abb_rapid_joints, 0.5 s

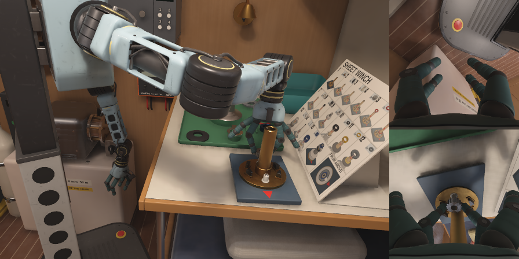R joints 62 70 -70 100 -103 93 -110, 441 -383 950, -9 -10 -99, 75 -66 0, 112, tips 19 -92 115, 19 92 115, -19 21 134, -19 -22 134. L joints 16 4 -113 16 -95 25 -127, 159 201 463, -20 2 -98, -90 -40 17, 46, tips 19 31 131, 19 -31 131, -19 -31 131, -19 31 131. Torso joints 753. Base. Camera -74 -879 1358, 45 76 -47, 87 -48 5
T_ROB_R: MoveAbsJ [62.5,69.8,-69.7,100.4,-102.6,93.3,-109.7], vmax, fine, tool0;
T_ROB_R: g_MoveTo 111.7;
T_ROB_R: Set_thumb [18.6,-91.8,115.0];
T_ROB_R: Set_index [18.6,92.0,114.8];
T_ROB_R: Set_middle [-18.6,21.1,133.5];
T_ROB_R: Set_ring [-18.6,-21.7,133.7];
T_ROB_L: MoveAbsJ [16.5,3.9,-113.0,16.1,-94.6,24.6,-126.8], vmax, fine, tool0;
T_ROB_L: g_MoveTo 46.4;
T_ROB_L: Set_thumb [18.6,31.2,131.3];
T_ROB_L: Set_index [18.6,-31.3,131.0];
T_ROB_L: Set_middle [-18.6,-31.3,131.0];
T_ROB_L: Set_ring [-18.6,31.2,131.0];
Set_torso [753.4];
Set_base [0.0,0.0,0.0];

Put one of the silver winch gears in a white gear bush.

T_ROB_R: MoveAbsJ [61.5,69.5,-70.3,100.2,-103.4,91.9,-111.4], vmax, fine, tool0;
T_ROB_R: Set_thumb [18.6,-91.9,114.9];
T_ROB_R: Set_middle [-18.6,6.0,129.3];
T_ROB_R: Set_ring [-18.6,-6.8,129.6];
T_ROB_L: g_MoveTo 46.5;
T_ROB_L: Set_thumb [18.6,31.4,131.3];
T_ROB_L: Set_index [18.6,-30.9,131.6];
T_ROB_L: Set_middle [-18.6,-30.9,131.6];
T_ROB_L: Set_ring [-18.6,31.6,131.6];
